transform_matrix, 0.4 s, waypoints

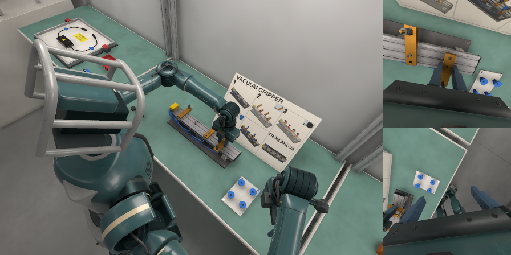R 386 -350 276, 0 0 -100, -55 -83 0, 110. L 486 -1 104, 0 -1 -100, 29 -96 1, 23. Base. Camera 97 -398 923, 30 53 -80, 87 -49 0
right matrix: 0.833 -0.553 0.004 0.386 -0.553 -0.833 -0.001 -0.350 0.004 -0.001 -1.000 0.276; gripper: 0.110
left matrix: 0.957 0.291 -0.001 0.486 0.291 -0.957 -0.007 -0.001 -0.003 0.006 -1.000 0.104; gripper: 0.023
base: 0.000 0.000 0.000

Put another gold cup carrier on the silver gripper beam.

left matrix: 0.957 0.290 -0.001 0.486 0.290 -0.957 -0.007 -0.001 -0.003 0.007 -1.000 0.093; gripper: 0.000
